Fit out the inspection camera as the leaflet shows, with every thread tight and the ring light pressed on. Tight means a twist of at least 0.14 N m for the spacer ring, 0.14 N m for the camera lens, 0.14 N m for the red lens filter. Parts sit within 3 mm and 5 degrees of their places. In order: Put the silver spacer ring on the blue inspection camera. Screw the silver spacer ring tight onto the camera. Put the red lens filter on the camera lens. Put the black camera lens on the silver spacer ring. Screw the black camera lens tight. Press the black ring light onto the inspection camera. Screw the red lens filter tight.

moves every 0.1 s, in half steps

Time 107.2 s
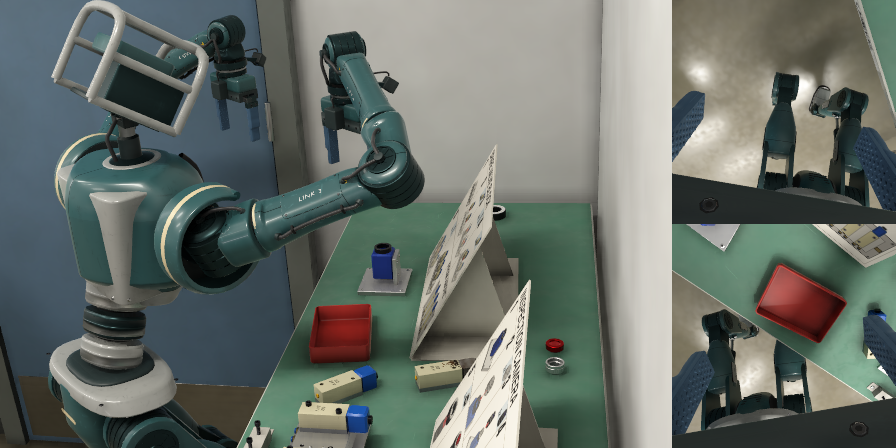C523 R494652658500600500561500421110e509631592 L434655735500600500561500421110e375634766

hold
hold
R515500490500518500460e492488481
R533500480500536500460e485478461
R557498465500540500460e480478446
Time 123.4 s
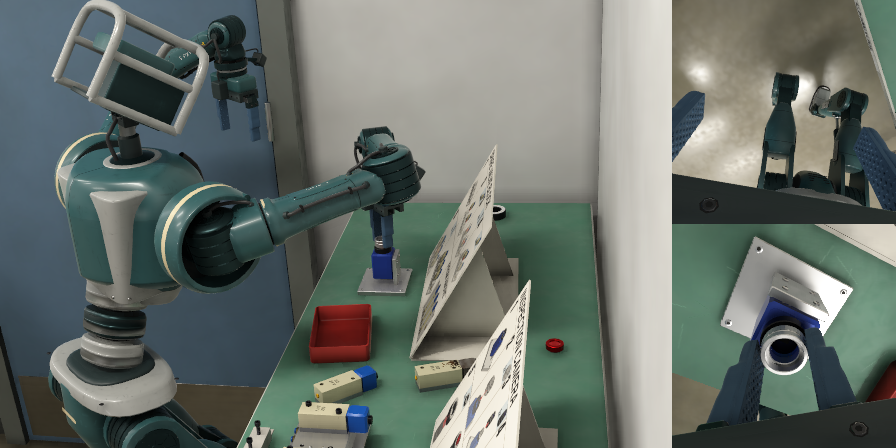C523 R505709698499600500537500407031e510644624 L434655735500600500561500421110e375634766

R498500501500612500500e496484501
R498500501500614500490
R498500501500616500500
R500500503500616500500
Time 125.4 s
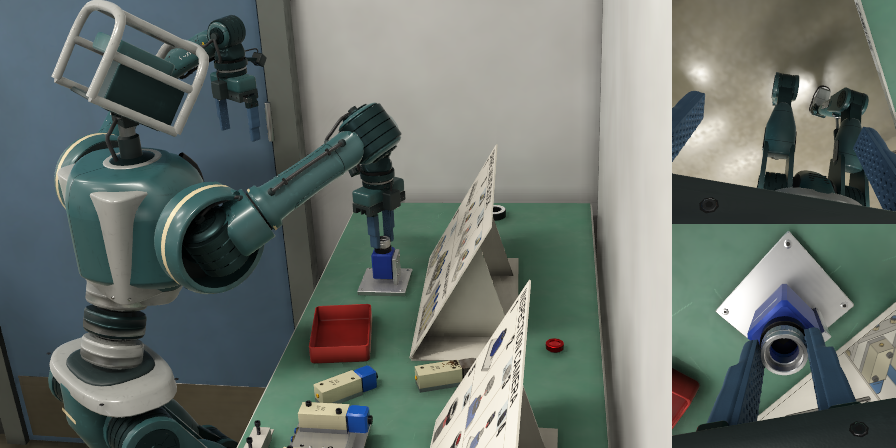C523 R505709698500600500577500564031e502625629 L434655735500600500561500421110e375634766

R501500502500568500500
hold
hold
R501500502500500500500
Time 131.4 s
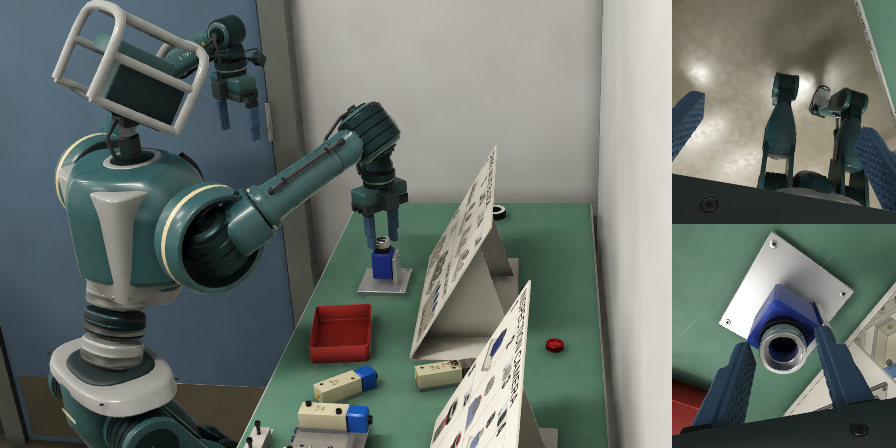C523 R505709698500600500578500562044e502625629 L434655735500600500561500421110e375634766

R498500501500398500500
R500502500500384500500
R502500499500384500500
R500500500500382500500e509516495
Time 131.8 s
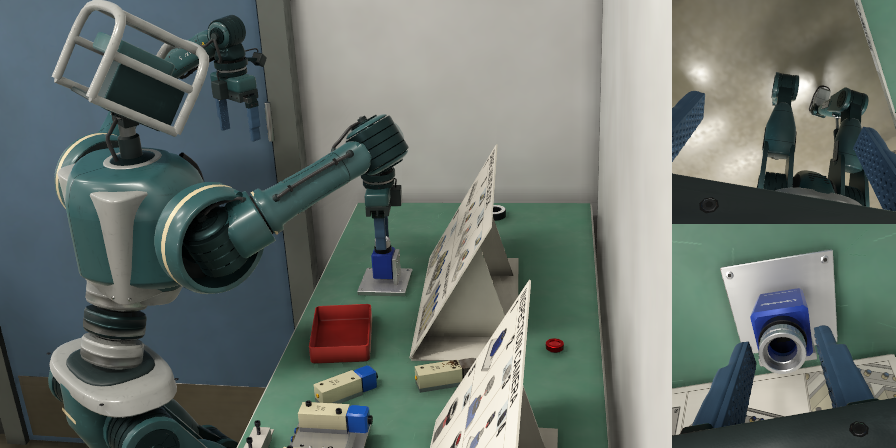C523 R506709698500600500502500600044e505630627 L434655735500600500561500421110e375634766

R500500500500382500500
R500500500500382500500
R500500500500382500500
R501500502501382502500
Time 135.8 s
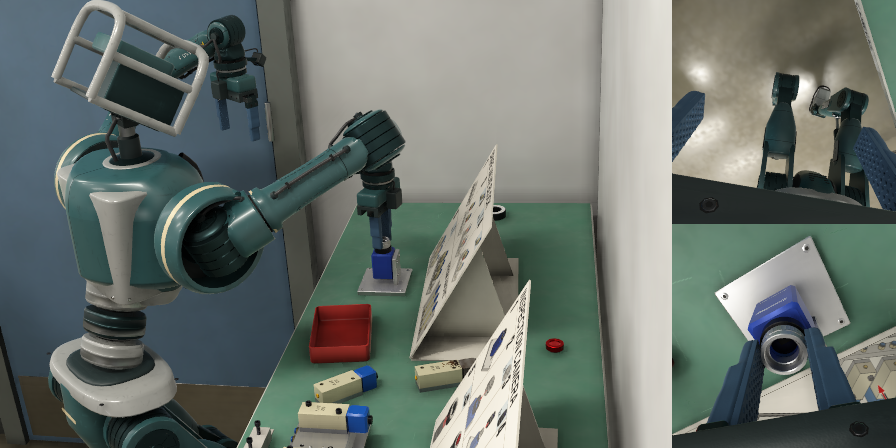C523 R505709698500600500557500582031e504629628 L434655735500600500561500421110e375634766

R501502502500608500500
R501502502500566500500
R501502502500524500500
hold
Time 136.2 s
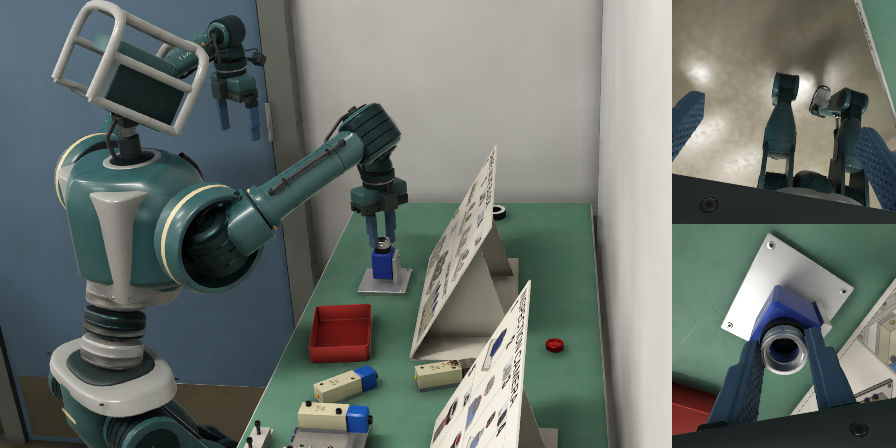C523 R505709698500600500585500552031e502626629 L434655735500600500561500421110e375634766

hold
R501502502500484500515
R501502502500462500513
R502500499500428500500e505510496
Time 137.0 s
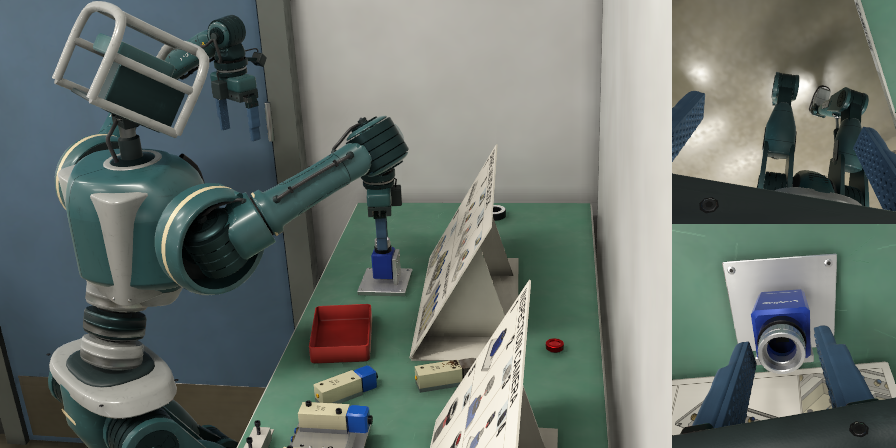C523 R506709699500600500494500600044e505631627 L434655735500600500561500421110e375635766

R500500500501384502500
R500500500502382499500e507514496
R500500500502384499500
R500500500500382500500
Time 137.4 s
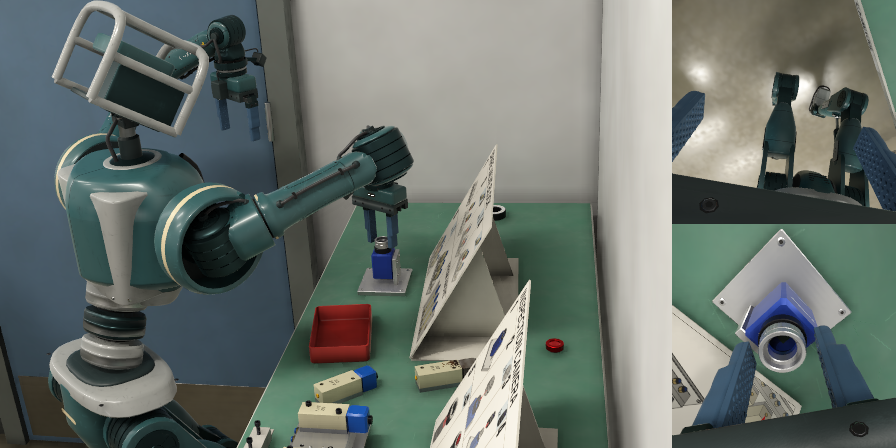C523 R506709699500600500419500558044e507635626 L434655735500600500561500421110e375634766

R500502500500382500500
R500500500500382500500e506512498
R500500500500384500500
R500500500500382500500
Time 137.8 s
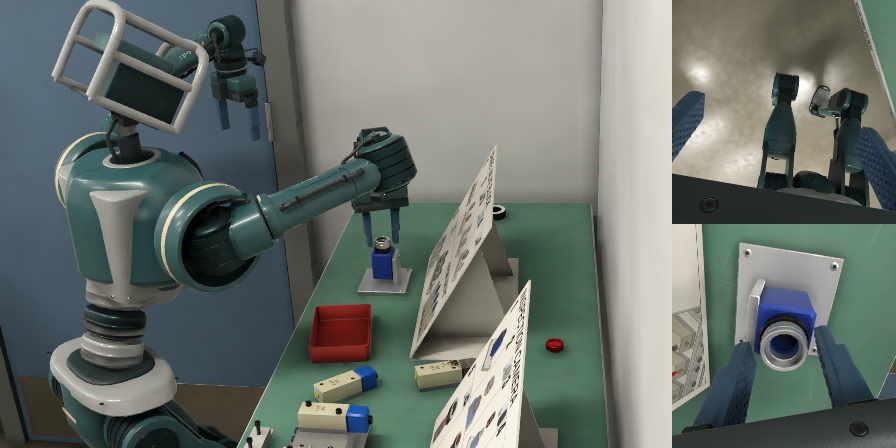C523 R505709699500600500404500472044e509638625 L434655735500600500561500421110e375634766

R500502500500382500500
R500500500501384502500
R500500500501384502500e502508499
R500500500500384500500
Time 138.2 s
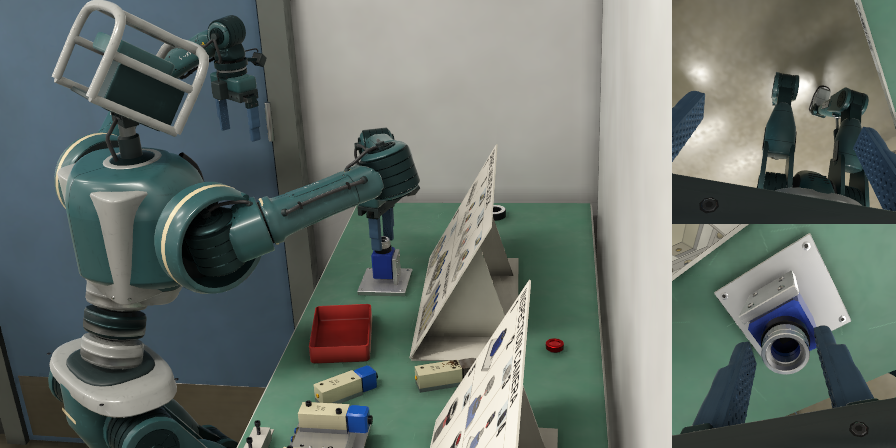C523 R505709699499600500461500408044e509642625 L434655735500600500561500421110e375634766

R498498501500384500500
R500500500500384500500
R502502499500384500500
R500500500500382500500e502506499
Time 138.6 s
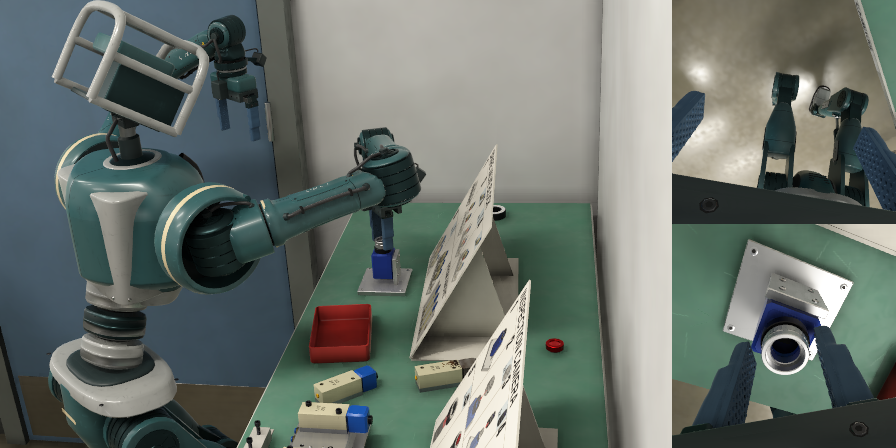C523 R505709699499600500548500412044e510645624 L434655735500600500561500421110e375634766

R500500500500394500480
R500500500500448500500
R500500500500510500500
R500500500500566500500
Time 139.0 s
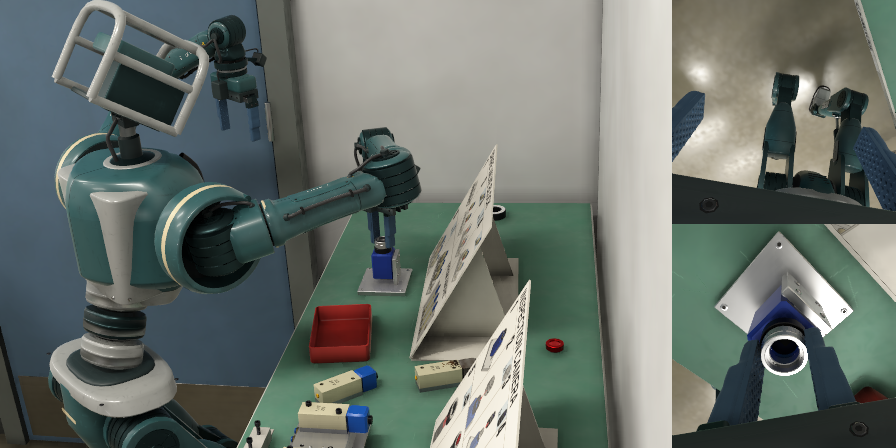C523 R505709699500600500565500424031e510645624 L434655735500600500561500421110e375634766

R498500501500600500500
R498500501500612500500e497486503
R498500501500616500500
R498500501500616500490
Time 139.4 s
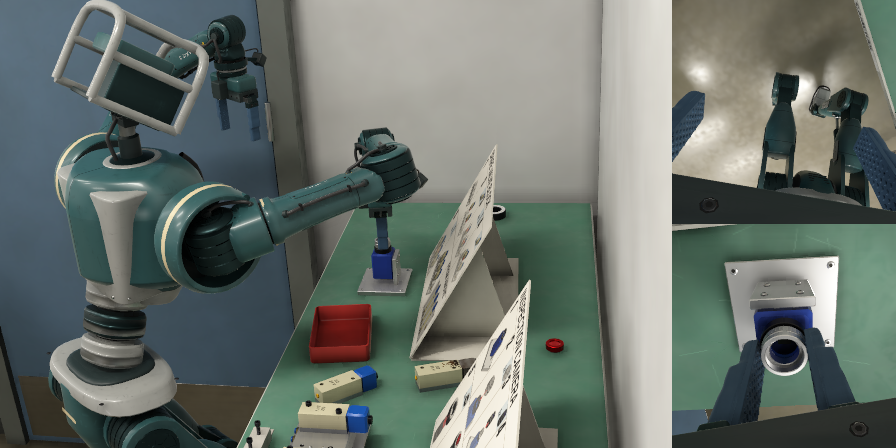C523 R505709698500600500485500401030e510643624 L434655735500600500561500421110e375634766

R497500503500614500500
R498500504500614500500e494484505
R498500504500616500500
R498500504500616500500
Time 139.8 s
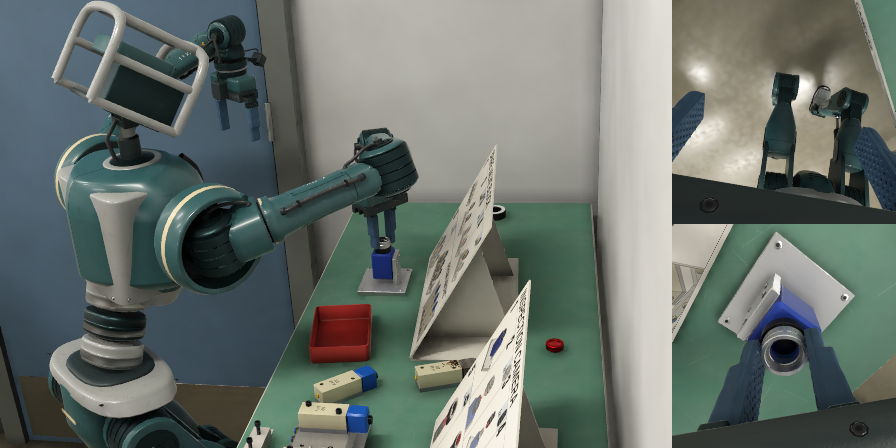C523 R505709698500600500414500449030e509640625 L434655735500600500561500421110e375634766

R498500504500616500500
R500500506500616500500
R500500506500614500500e492482507
R500500506500616500500
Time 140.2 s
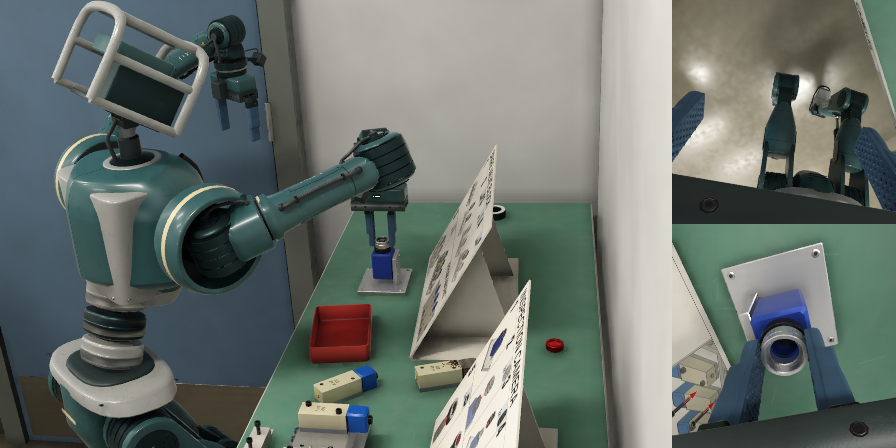C523 R505709698500600499406500533030e508637625 L434655735500600500561500421110e375634766

R501500504500616500500
R502500506502616499500
R502500506502616499500e491478508
R502500506502618499500
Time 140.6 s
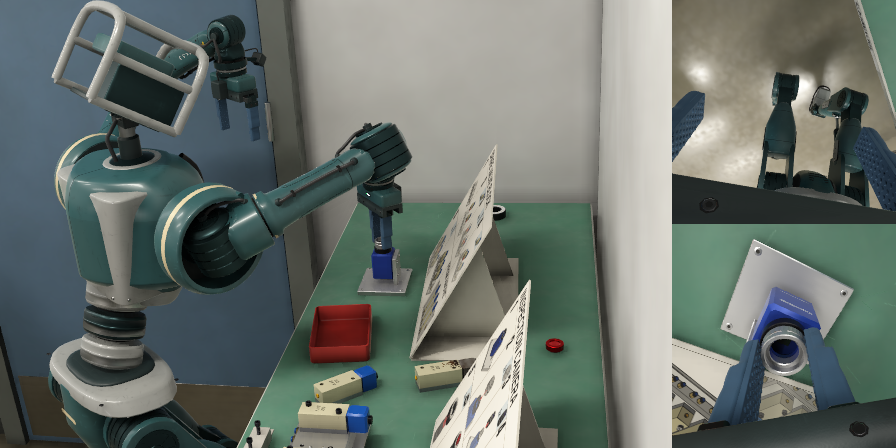C523 R505709698499600500466500594030e507634626 L434655735500600500561500421110e375634766

R504500505500616497500
R503500503499614498500
R503500503499616498500
R504500502499616498500
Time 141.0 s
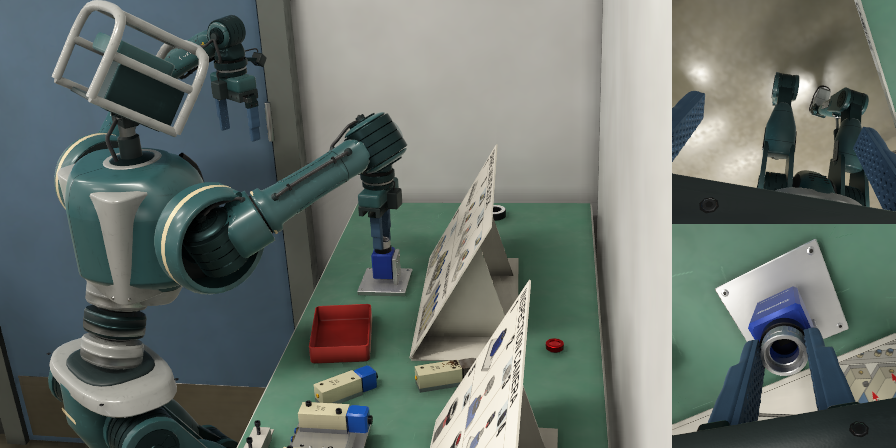C523 R505709698500600500551500586030e505630628 L434655735500600500561500421110e375634766

R504500502499610498500e485474510
R503500500500568500500
R501500502500526500490
R501500502500506500490
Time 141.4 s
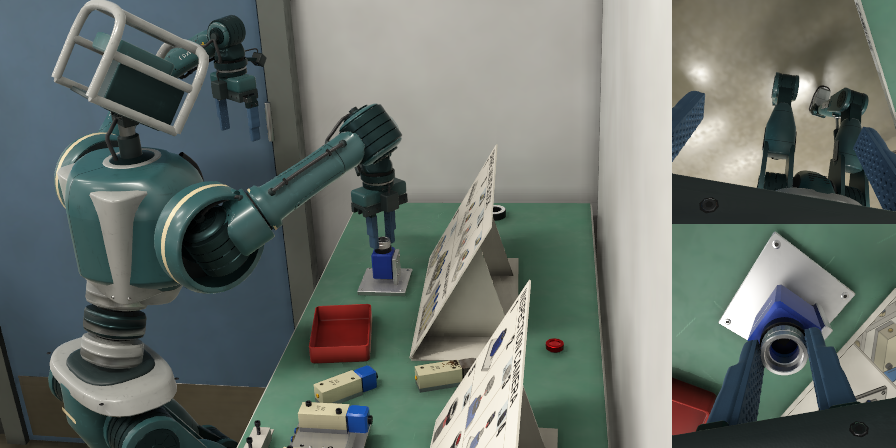C523 R505709698500600500581501559031e503626629 L434655735500600500561500421110e375634766

R501500502500502500490
hold
hold
R501500502500540500500
R501500502500572500500
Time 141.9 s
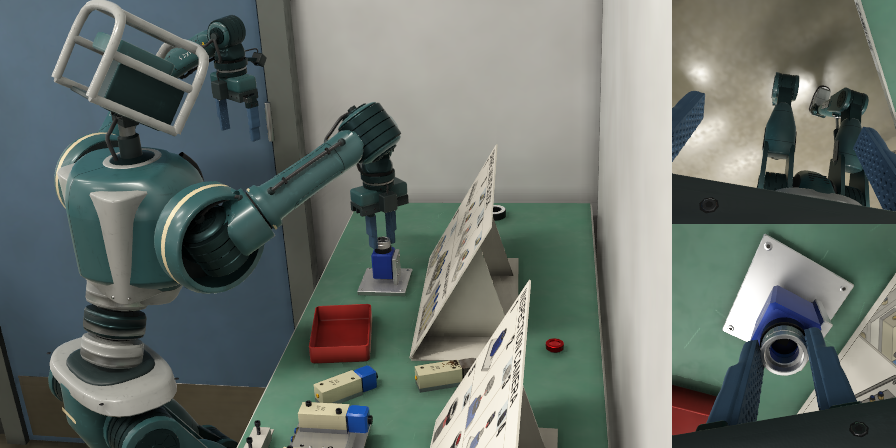C523 R505709698499600500591501541031e502626629 L434655735500600500561500421110e375634766

R501500502500552500500
hold
R502500499500506500500
hold
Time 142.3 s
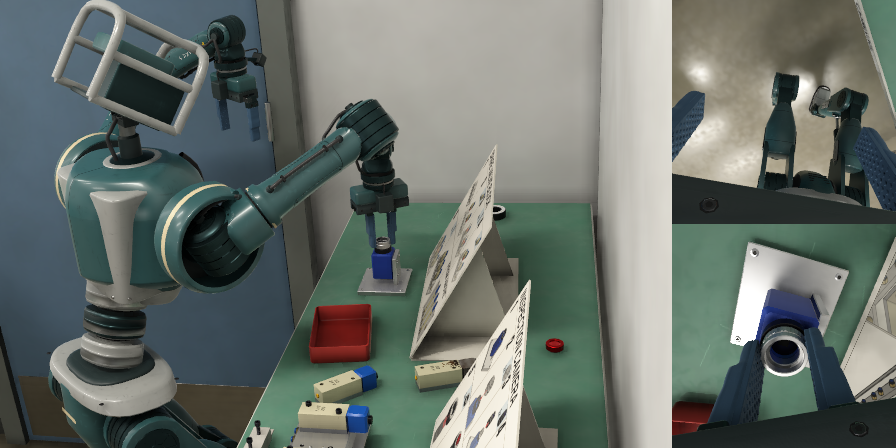C523 R505709699499600500596501528031e501625630 L434655735500600500561500421110e375634766

hold
R502500499500502500519
hold
hold
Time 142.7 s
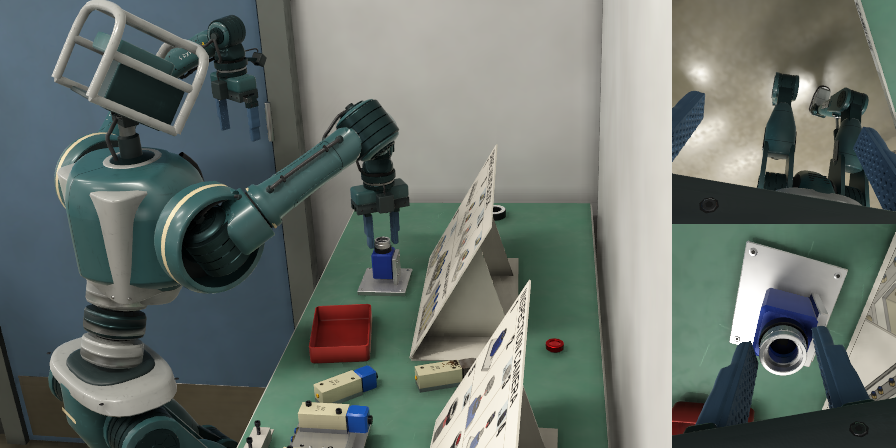C523 R505709698499600500596501527046e502625630 L434655735500600500561500421110e375634766

hold
hold
hold
R500480500
R503458497499500498500
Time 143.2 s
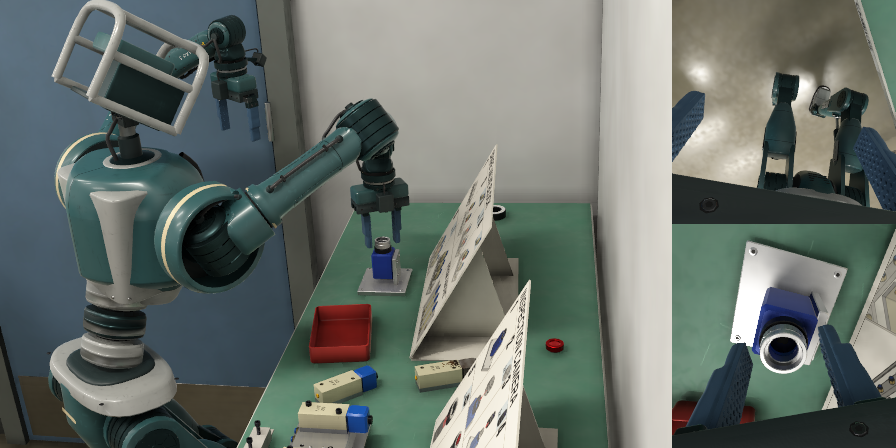C523 R505708698499600500596501527050e501624629 L434655735500600500561500421110e375634766

R518436484
R535420467
R546420452
R552426444
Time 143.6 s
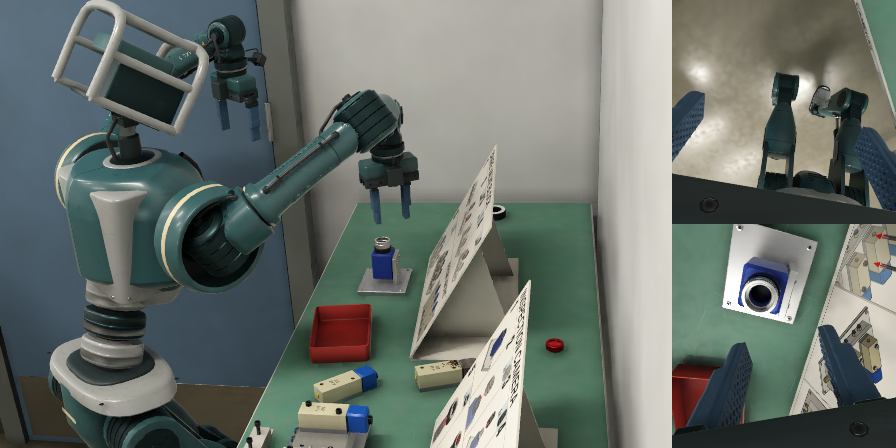C523 R512692692500600500596500527050e501618620 L434655735500600500561500421110e375634766

R558432442
R561436442
R561440442
R561440439
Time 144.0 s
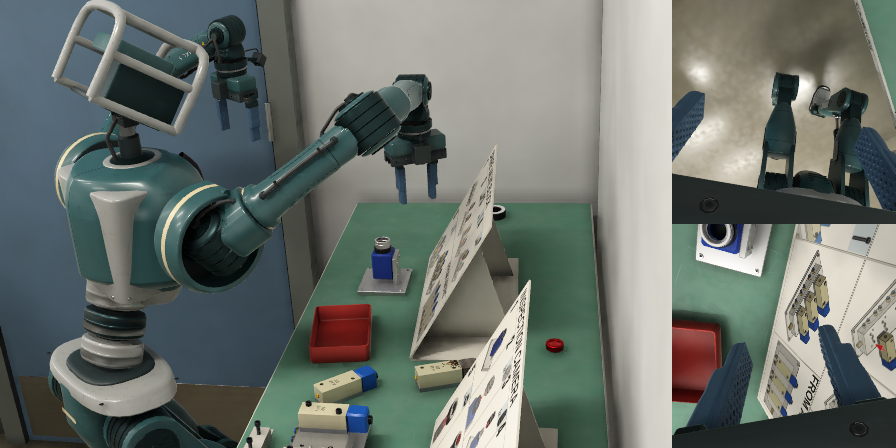C523 R526677679500600500596500527050e502615608 L434655735500600500561500421110e375634766

R564442437e506508458
R567444437
R568450439
R568450439
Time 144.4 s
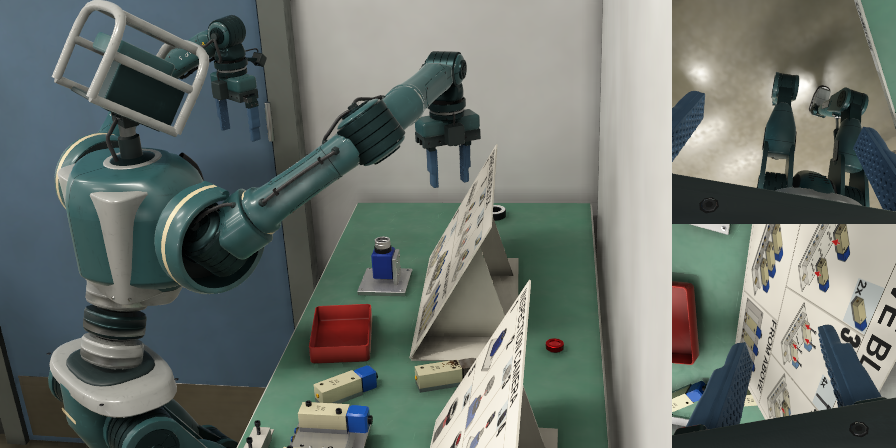C523 R540664665500600500596500527050e503616601 L434655735500600500561500421110e375634766

R572458436
R576466435500502500500
R578480438510508502500
R580494439521516503500
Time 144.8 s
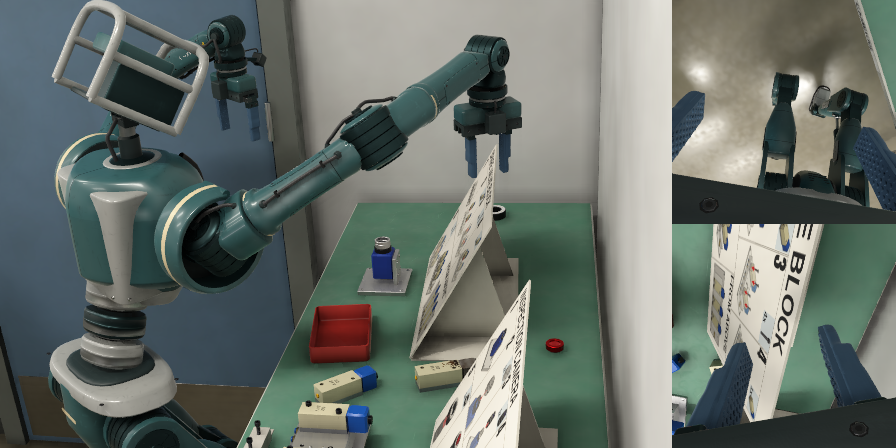C523 R557657651499600503597500524050e504619599 L434655735500600500561500421110e375634766

R577514439525520505500
R571532439525520505500
R558554442525520502500
R542570445524518500500
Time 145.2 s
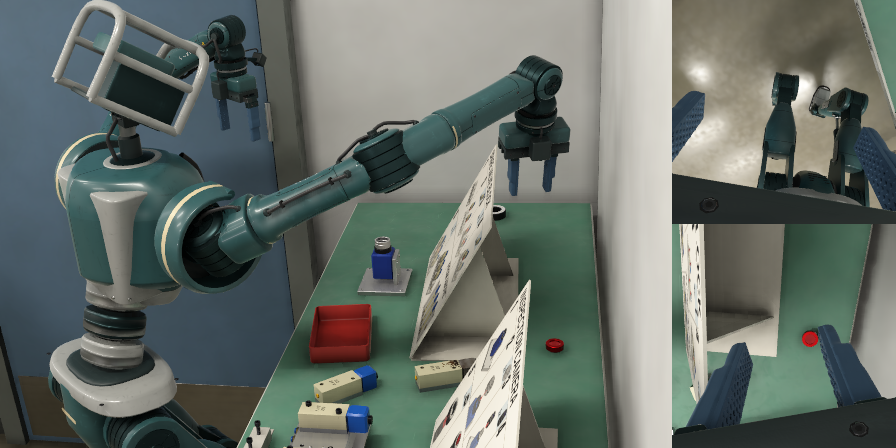C523 R572664638497597523600501510050e508627593 L434655735500600500561500421110e375634766

R527582445514512501500
R515590450504504499500
R511594454
R508594454
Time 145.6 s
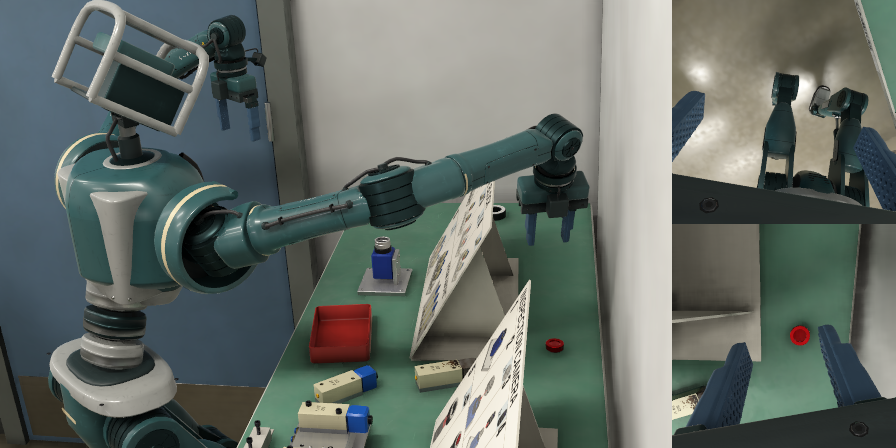C523 R576683626499596529600500505050e509637580 L434655735500600500561500421110e375634766

R506596455
R505596456
R503588463
R501576470
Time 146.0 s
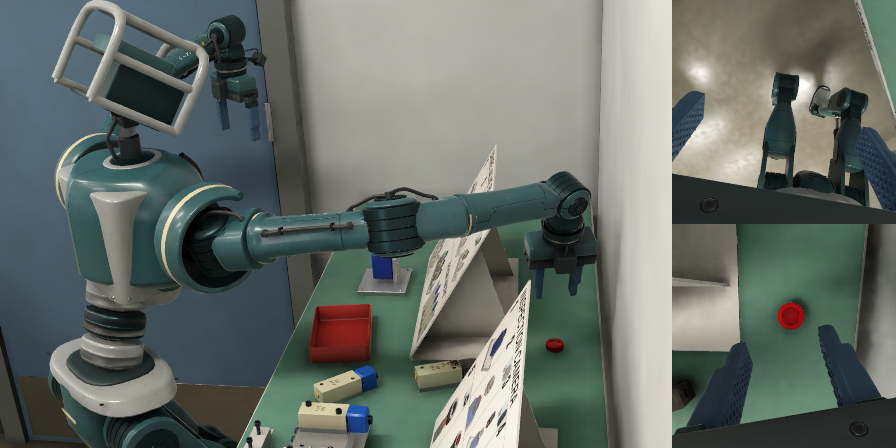C523 R577704617499596529600500505050e508646574 L434655735500600500561500421110e375634766

R501552480
R500532487
R500514494
hold
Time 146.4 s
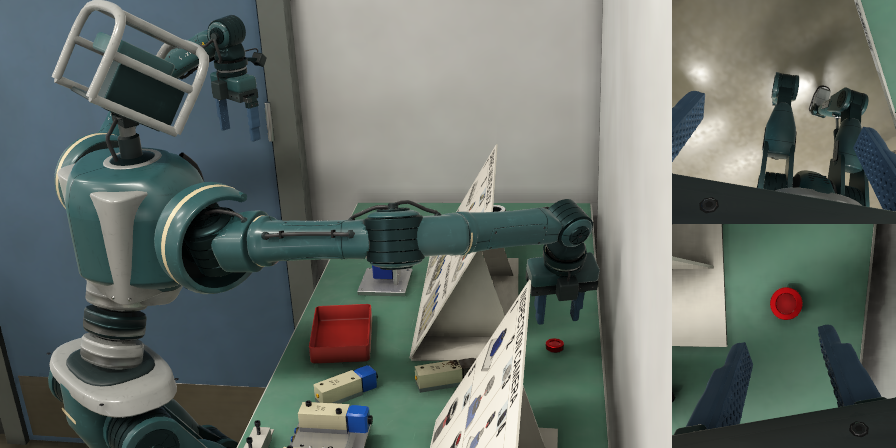C523 R578712614499596529600500505050e508649572 L434655735500600500561500421110e375634766

hold
hold
R501516507
R502534514
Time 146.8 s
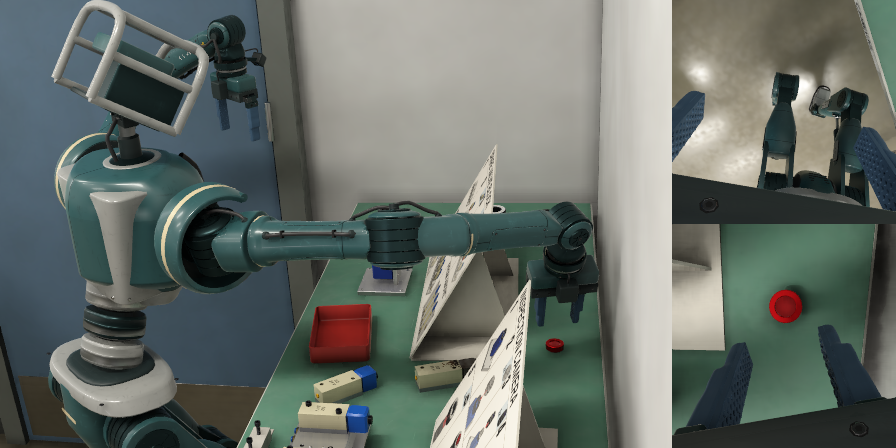C523 R578715615499596529600500505050e509649573 L434655735500600500561500421110e375634766

R504550520
R504558523
R502554524
R501544520
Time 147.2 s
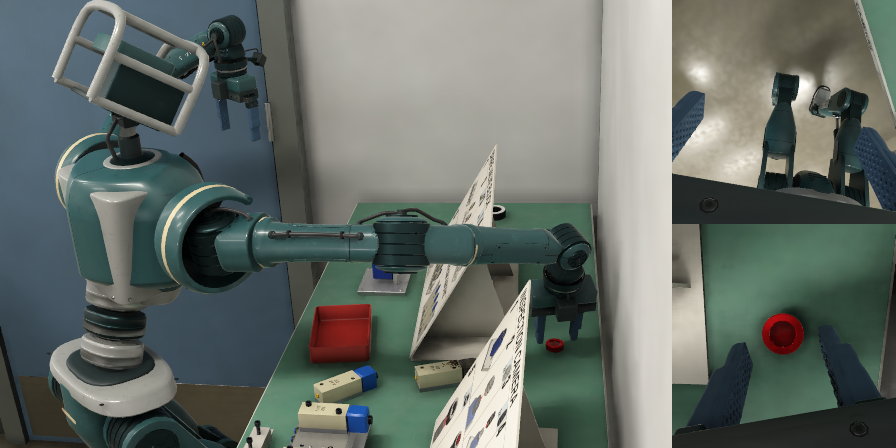C523 R578726620499596529600500505050e511654578 L434655735500600500561500421110e375634766

R499532514
R498520507
R500508503
hold
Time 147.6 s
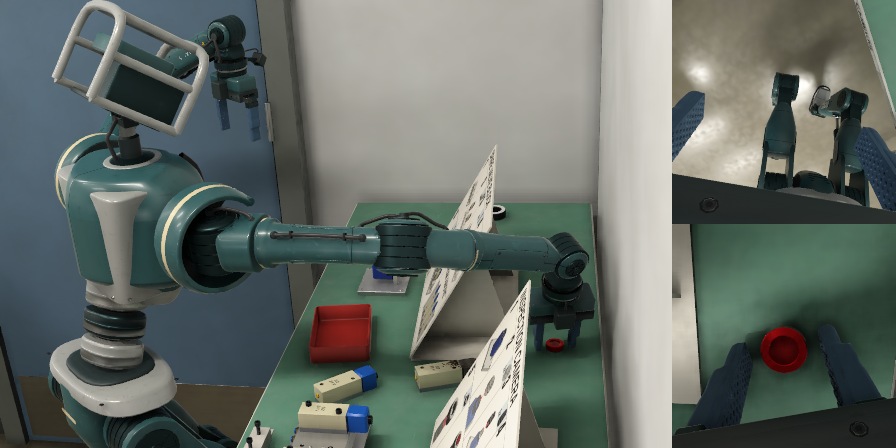C523 R578730621499596529600500505050e511656580 L434655735500600500561500421110e375634766

hold
R500500500500500500475
hold
hold
hold
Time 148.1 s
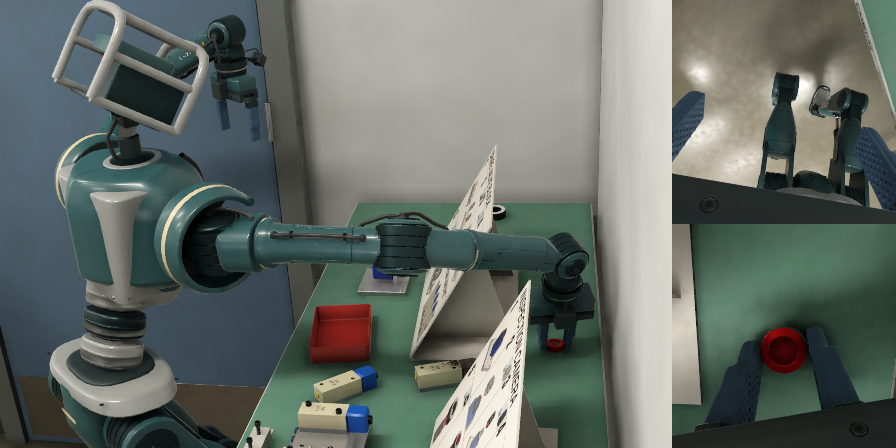C523 R578730621499596529600500505032e511656580 L434655735500600500561500421110e375634766

hold
hold
hold
R500500500500500500490
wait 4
R500484500
R502466499500504500500
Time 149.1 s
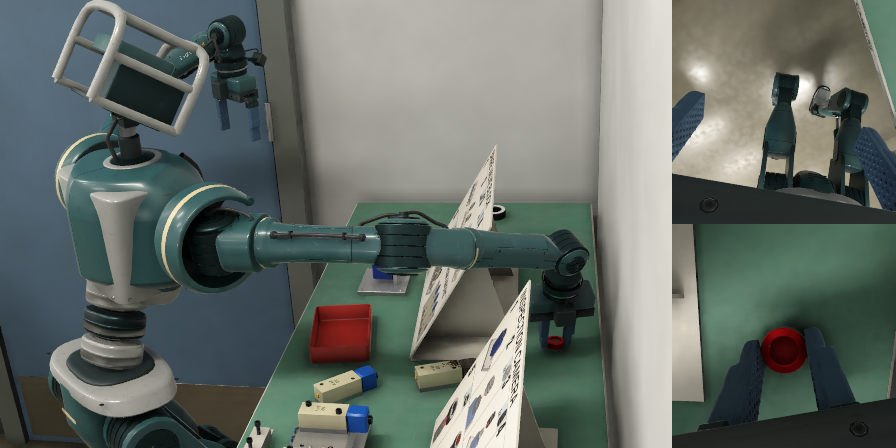C523 R578728621499596529600500504031e511656580 L434655735500600500561500421110e375634766

R501446492500522500500
R497434479500542500500
R492458451500550500500
R488496431501552502500
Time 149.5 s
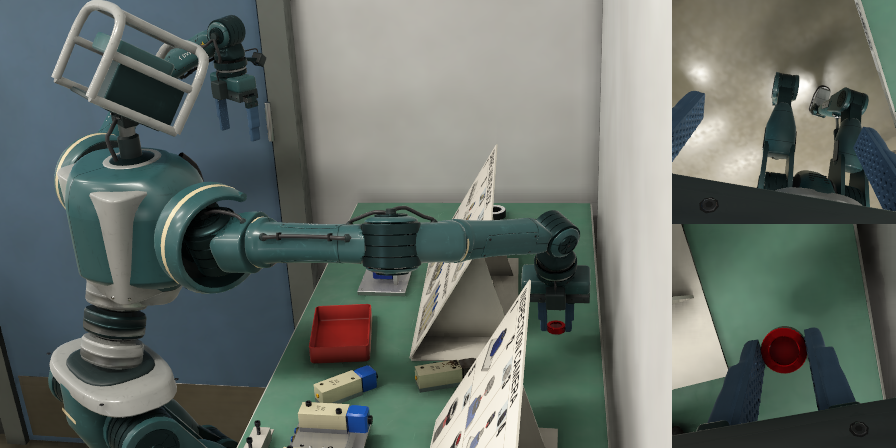C523 R577718613508596528596499473031e507650569 L434655735500600500561500421110e375634766

R490528440501552502500e470518441
R492544457500548500500
R495540475498528501500
R498528489500510500500
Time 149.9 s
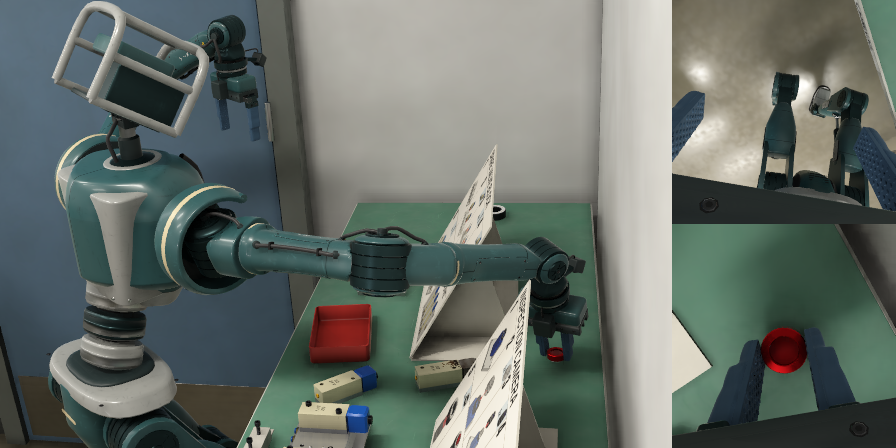C523 R576726605515596525585500448031e502653560 L434655735500600500561500421110e375635766

R500522497500502500500
R500522500
R501518502
R502512499
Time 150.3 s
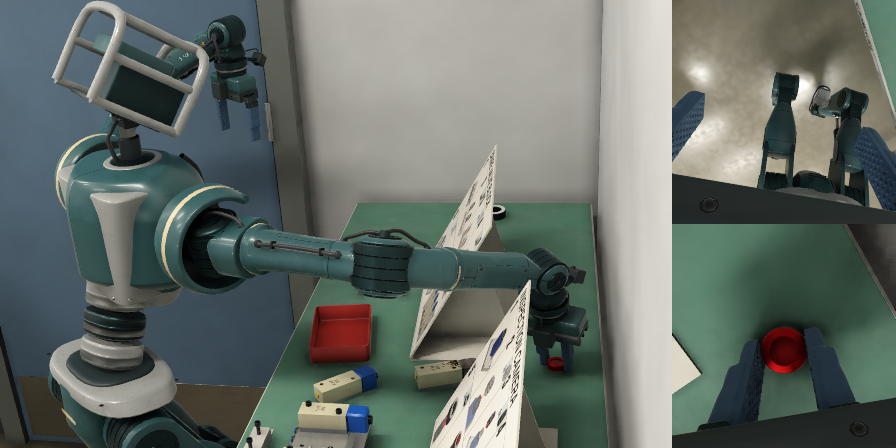C523 R576730605515596525585500447031e503654561 L434655735500600500561500421110e375634766

R500506500
hold
hold
R500502500500500500517
hold
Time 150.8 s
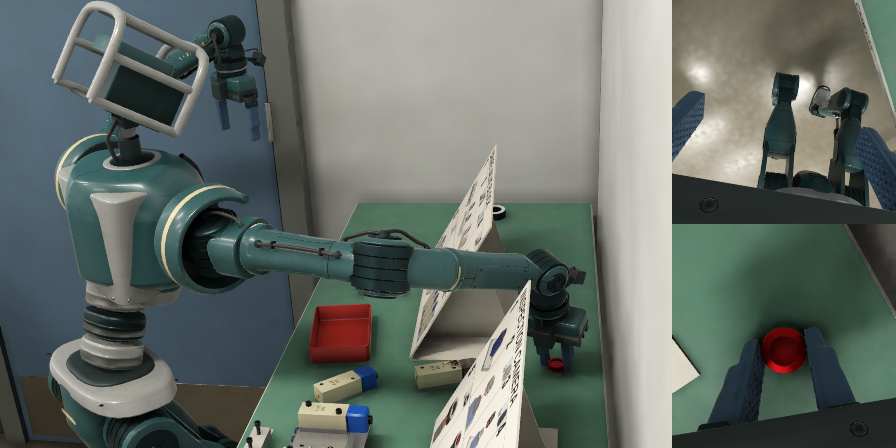C523 R576730605515596525585500447031e503654561 L434655735500600500561500421110e375634766

hold
hold
hold
hold
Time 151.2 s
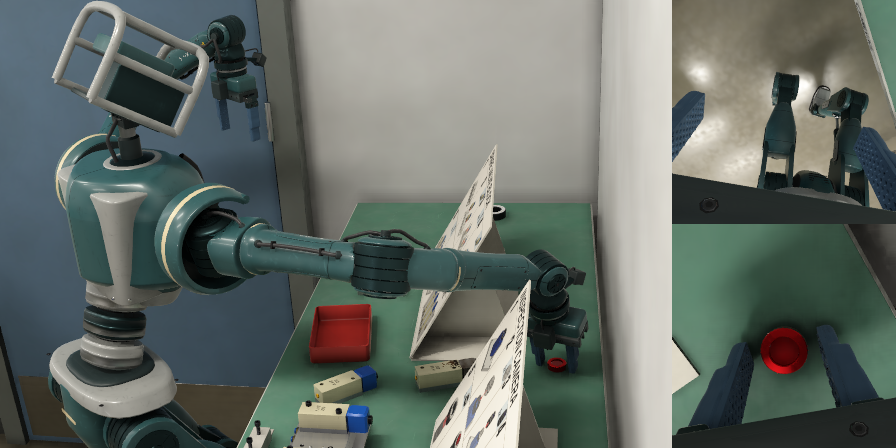C523 R576731605515596525585500447048e503655561 L434655735500600500561500421110e375635766

R500500500495500504500
R500498500487500509500
R500498500479500513500
R499500498478500514500
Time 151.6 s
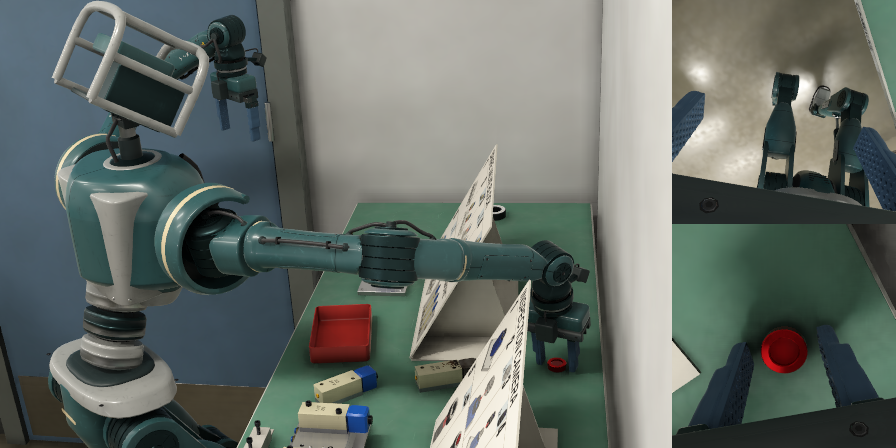C523 R576730605509599514585500447048e506653566 L434655735500600500561500421110e375634766

R497502497478500514500
R499502498478500514500
R500500500482500510500
R501498502491500505500
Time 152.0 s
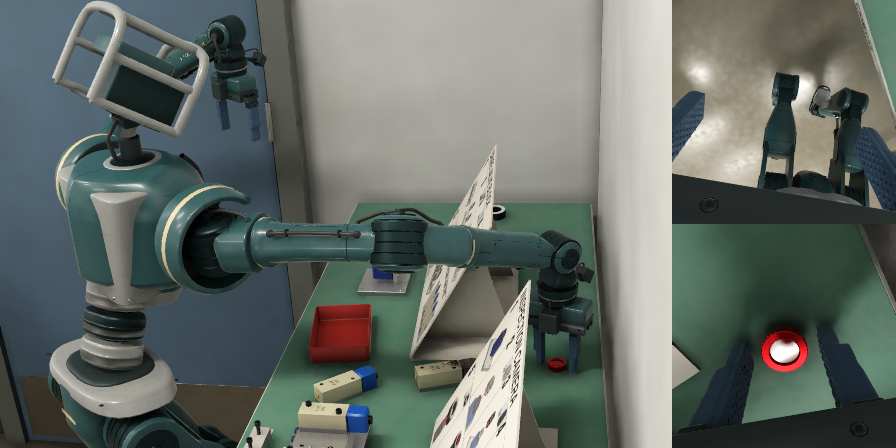C523 R576730605500600500585500447048e510653576 L434655735500600500561500421110e375634766

hold
hold
hold
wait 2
R499502498
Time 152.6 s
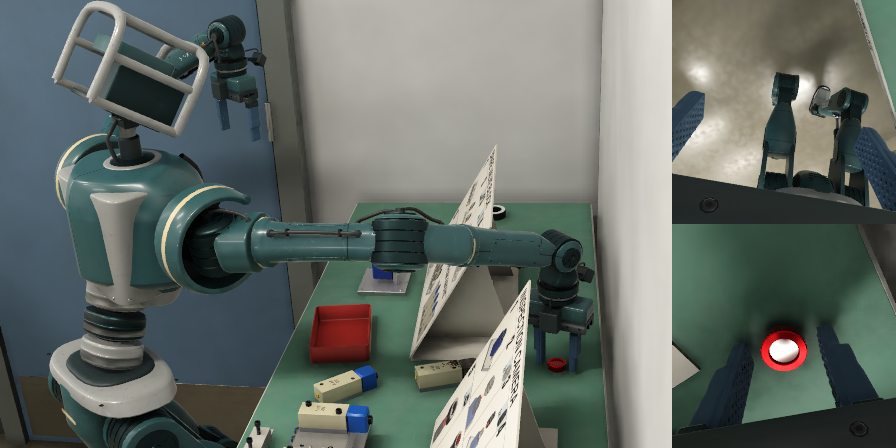C523 R576730605500600500585500447048e510653577 L434655735500600500561500421110e375634766

hold
hold
hold
R500500500500500500477
hold
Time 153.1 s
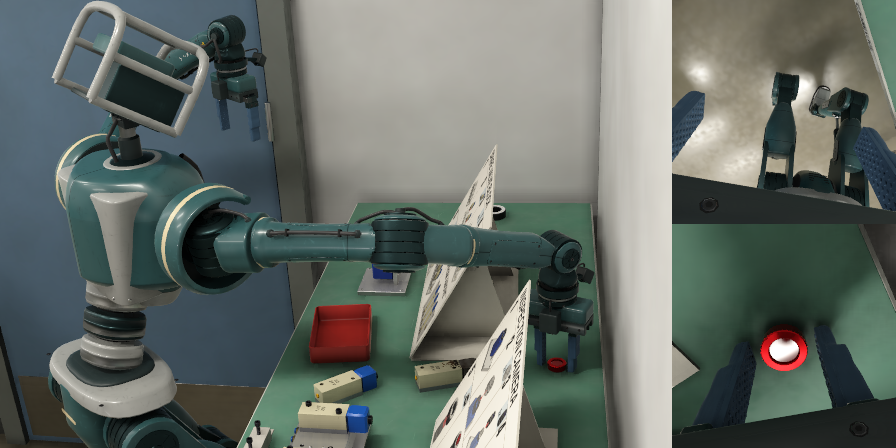C523 R575731605500600500585500447040e510653576 L434655735500600500561500421110e375634766

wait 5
R500500500500500500490
hold
hold
hold
hold
R500484500 L514504504500458500460e487466490
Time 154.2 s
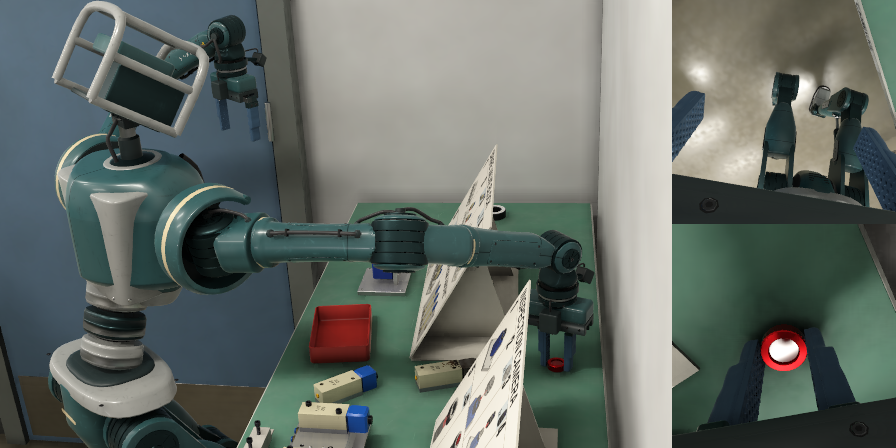C523 R575731605500600500585500447031e510653576 L434655735500600500561500421110e375634766

R500462500500494500500 L530512511500416500460e480438480
R497436497500460500500 L548524522500402500460e503454482
R496416495500424500500 L564538529500400500460
R492406494500408500500 L573548530500400500467
